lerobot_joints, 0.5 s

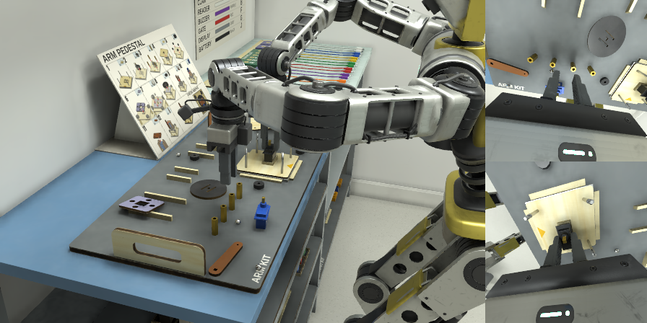R joints 109 8 -117 90 -69 67 -19, 429 7 69, 0 0 -100, 100 4 0, 19. L joints 102 55 -102 103 -83 86 -131, 441 255 104, -1 0 -100, 3 -100 0, 26. Torso joints 360. Base. Camera 97 1110 588, 31 -84 -44, -94 -35 1
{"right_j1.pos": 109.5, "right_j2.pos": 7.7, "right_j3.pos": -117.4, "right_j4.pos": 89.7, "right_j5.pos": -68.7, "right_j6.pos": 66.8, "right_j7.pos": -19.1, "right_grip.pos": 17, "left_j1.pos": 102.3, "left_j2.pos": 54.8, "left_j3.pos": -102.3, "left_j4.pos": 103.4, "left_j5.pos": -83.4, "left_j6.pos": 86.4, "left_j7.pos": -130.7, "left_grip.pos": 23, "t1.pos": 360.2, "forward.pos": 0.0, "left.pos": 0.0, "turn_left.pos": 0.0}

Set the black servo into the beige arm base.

{"right_j1.pos": 109.1, "right_j2.pos": 7.6, "right_j3.pos": -117.6, "right_j4.pos": 89.7, "right_j5.pos": -69.0, "right_j6.pos": 66.4, "right_j7.pos": -19.1, "right_grip.pos": 28, "left_j1.pos": 102.3, "left_j2.pos": 54.8, "left_j3.pos": -102.3, "left_j4.pos": 103.4, "left_j5.pos": -83.4, "left_j6.pos": 86.5, "left_j7.pos": -130.6, "left_grip.pos": 23, "t1.pos": 360.2, "forward.pos": -0.1, "left.pos": 0.0, "turn_left.pos": 0.0}
